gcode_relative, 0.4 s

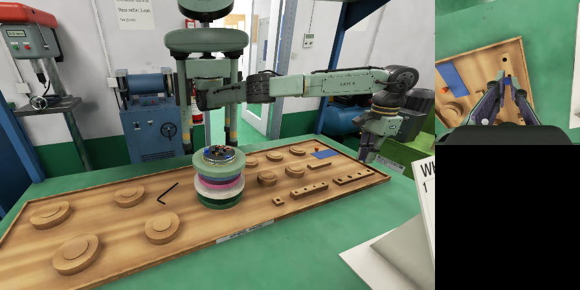R 651 502 83, 1 0 -100, 100 4 1, 10. Base. Camera 1175 -23 418, -89 6 -45, 7 100 -1

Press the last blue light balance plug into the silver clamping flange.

G91 G1 X15.6 Y-97.9 Z24.5 A0.1 B-0.1 C-13.4 S0.1
